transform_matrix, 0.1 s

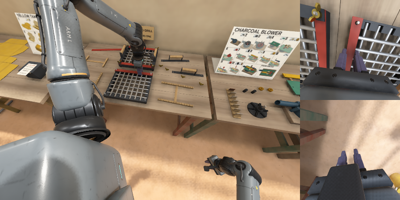R 554 -129 575, 0 0 -100, 0 -100 0, 24. L 325 603 867, 0 0 -100, -53 -85 0, 23. Base. Head 68 60. Camera 185 62 1410, 19 46 -87, 93 -37 0
right matrix: 1.000 0.001 0.002 0.554 0.001 -1.000 -0.005 -0.129 0.002 0.005 -1.000 0.575; gripper: 0.024
left matrix: 0.848 -0.530 -0.001 0.325 -0.530 -0.848 -0.003 0.603 0.001 0.003 -1.000 0.867; gripper: 0.023
base: 0.000 0.000 0.000
head: 1.187 1.048

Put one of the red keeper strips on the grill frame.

left matrix: 0.848 -0.530 -0.001 0.324 -0.530 -0.848 -0.003 0.603 0.001 0.003 -1.000 0.865; gripper: 0.034
